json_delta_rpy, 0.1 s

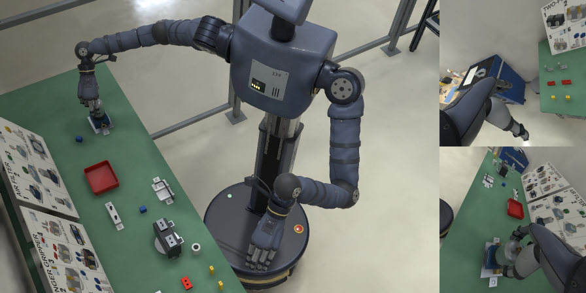R 226 -656 108, 0 1 -100, 83 56 0, 61, tips 15 9 124, 24 84 125, 6 84 125, -10 39 64, -21 39 59. L 554 199 305, 0 0 -100, -100 0 0, 96, tips 15 12 123, 21 -106 124, 4 -106 125, -13 -107 122, -28 -104 102. Base. Camera 1194 387 1658, -53 -27 -80, -48 88 2

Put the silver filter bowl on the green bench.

{"right": {"rotation": {"roll": 0.0, "pitch": -0.1, "yaw": -11.3}}}
